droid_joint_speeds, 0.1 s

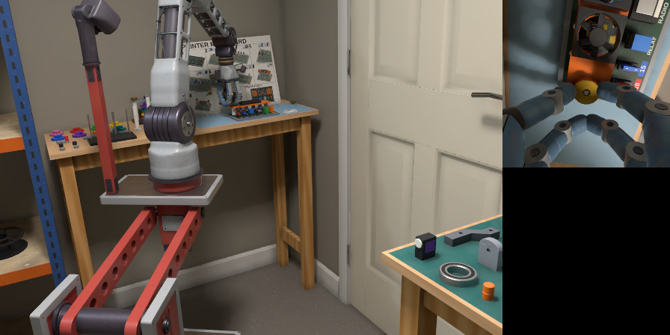R joints 11 13 111 0 55 122, 780 -87 913, 1 0 -100, -68 -73 0, 18, tips 18 -16 146, 18 18 146, -18 5 145, -18 -5 145. Torso joints 263. Base. Camera -1072 -509 1272, 93 18 -32, 17 -98 -6

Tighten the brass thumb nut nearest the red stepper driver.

[-0.03, -0.01, 0.01, -0.06, -0.03, 0.62, 0.97, 0.000, 0.000, 0.000, 0.000, 0.000, 0.000, 0.000, 0.000, 0.000, 0.000, 0.000, 0.000, 0.000, 0.000, 0.000, 0.00]
